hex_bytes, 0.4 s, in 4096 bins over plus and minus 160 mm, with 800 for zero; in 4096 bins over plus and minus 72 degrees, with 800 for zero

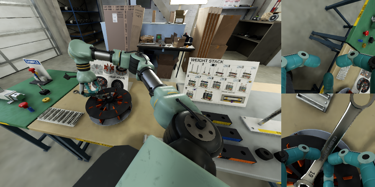R -292 366 423, -4 99 -14, 25 15 96, 11, tips 0 -23 134, 6 5 133, -7 5 133. L -575 252 -58, -32 82 48, -72 -54 43, 30, tips 0 23 132, 20 -12 132, -20 -11 133. Base. Head -54 40. Camera 494, 0 65 76, 100 0 0

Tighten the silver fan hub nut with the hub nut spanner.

7EF81D84F836809802FFF8008008008008008008008008007FC8007FF800800800CA2800800800800800800800800800800800800800800
